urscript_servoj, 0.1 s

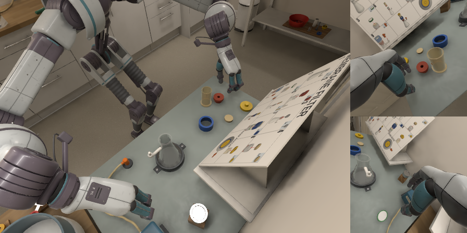R joints 39 70 14 96 83 -79 -18, 646 -634 1004, 0 0 -100, 94 34 0, 69, tips 21 13 153, 30 103 155, 6 103 155. L joints 84 34 -60 119 41 -83 43, 672 -8 887, 0 0 -100, -89 46 0, 48, tips 21 -25 154, 31 -93 156, 5 -93 155. Torso joints 400. Camera 848 -641 1525, -37 47 -80, 86 51 -9
servoj([0.6731, 1.2302, 0.2509, 1.6733, 1.4504, -1.3782, -0.3076]) # right
rq_move(108) # right
set_thumb([0.021, 0.013, 0.153]) # right
set_index([0.030, 0.103, 0.155]) # right
set_middle([0.006, 0.103, 0.155]) # right
servoj([1.4622, 0.5988, -1.0423, 2.0785, 0.7225, -1.4433, 0.7430]) # left
rq_move(153) # left
set_thumb([0.021, -0.025, 0.154]) # left
set_index([0.031, -0.093, 0.156]) # left
set_middle([0.005, -0.093, 0.155]) # left
set_torso([0.400])

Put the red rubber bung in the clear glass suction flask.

servoj([0.6744, 1.2312, 0.2513, 1.6736, 1.4513, -1.3789, -0.3071]) # right
rq_move(107) # right
set_thumb([0.022, 0.013, 0.153]) # right
set_middle([0.006, 0.102, 0.154]) # right
servoj([1.4925, 0.6037, -1.0376, 2.0764, 0.7858, -1.4252, 0.6817]) # left
rq_move(112) # left
set_thumb([0.022, -0.014, 0.153]) # left
set_index([0.030, -0.102, 0.155]) # left
set_middle([0.006, -0.101, 0.154]) # left
set_torso([0.399])
